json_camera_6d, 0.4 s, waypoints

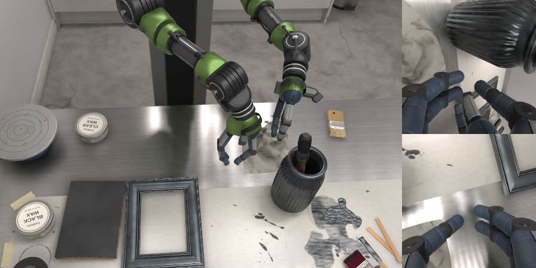R 86 68 1013, -21 81 55, -98 -19 -10, 13, tips 0 -15 145, 12 14 146, -12 14 146. L 210 -2 983, -21 95 22, -5 21 -98, 13, tips 0 16 145, 12 -15 147, -12 -15 147. Camera 929, 4 -59 -81
{"right": {"position": [0.086, 0.068, 1.013], "rotation": [-0.029, 0.561, -0.828, -0.977, -0.192, -0.095], "gripper": 0.013, "thumb": [0.000, -0.015, 0.145], "index": [0.012, 0.014, 0.146], "middle": [-0.012, 0.014, 0.146]}, "left": {"position": [0.210, -0.002, 0.983], "rotation": [0.977, 0.215, 0.000, -0.047, 0.215, -0.975], "gripper": 0.013, "thumb": [0.000, 0.016, 0.145], "index": [0.012, -0.015, 0.147], "middle": [-0.012, -0.015, 0.147]}}

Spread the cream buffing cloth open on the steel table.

{"right": {"position": [0.163, -0.024, 1.104], "rotation": [-0.399, 0.700, -0.592, -0.911, -0.231, 0.341], "gripper": 0.013, "thumb": [0.000, -0.015, 0.145], "index": [0.012, 0.015, 0.146], "middle": [-0.012, 0.015, 0.146]}, "left": {"position": [0.245, -0.017, 1.057], "rotation": [0.834, 0.422, -0.357, -0.516, 0.363, -0.776], "gripper": 0.014, "thumb": [0.000, 0.016, 0.145], "index": [0.012, -0.015, 0.147], "middle": [-0.012, -0.015, 0.147]}}
